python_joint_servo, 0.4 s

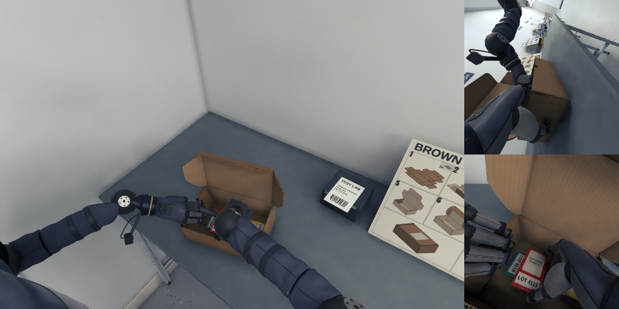R joints 49 23 -82 94 19 -58 81, 521 27 875, -2 26 -97, 99 10 1, 57, tips 15 -3 125, 15 94 127, 6 44 63, -10 42 57, -22 41 51. L joints 4 35 -26 101 -98 38 84, 492 128 886, 61 -24 -76, 0 95 -30, 23, tips 16 -28 122, 21 -65 123, 4 -68 124, -12 -68 121, -28 -71 109. Torso joints 806. Base. Camera 114 -277 1655, 61 39 -69, 46 -88 -9
right.servo_j([0.851, 0.394, -1.430, 1.635, 0.334, -1.015, 1.411])
right.gripper.move(0.057)
right.move_thumb(0.015, -0.003, 0.125)
right.move_index(0.015, 0.094, 0.127)
right.move_middle(0.006, 0.044, 0.063)
right.move_ring(-0.010, 0.042, 0.057)
right.move_little(-0.022, 0.041, 0.051)
left.servo_j([0.072, 0.615, -0.446, 1.764, -1.705, 0.664, 1.469])
left.gripper.move(0.023)
left.move_thumb(0.016, -0.028, 0.122)
left.move_index(0.021, -0.065, 0.123)
left.move_middle(0.004, -0.068, 0.124)
left.move_ring(-0.012, -0.068, 0.121)
left.move_little(-0.028, -0.071, 0.109)
torso.move(0.806)
base.move(0.000, 0.000, 0.000)

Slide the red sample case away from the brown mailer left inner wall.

right.servo_j([0.846, 0.384, -1.435, 1.610, 0.336, -1.004, 1.407])
right.gripper.move(0.042)
right.move_thumb(0.017, 0.040, 0.123)
right.move_index(0.018, 0.056, 0.125)
right.move_little(-0.021, 0.040, 0.052)
left.servo_j([0.071, 0.605, -0.454, 1.710, -1.683, 0.644, 1.363])
left.gripper.move(0.000)
left.move_thumb(0.016, -0.046, 0.118)
left.move_index(0.020, -0.056, 0.122)
left.move_middle(0.004, -0.061, 0.123)
left.move_ring(-0.012, -0.063, 0.121)
left.move_little(-0.028, -0.064, 0.109)
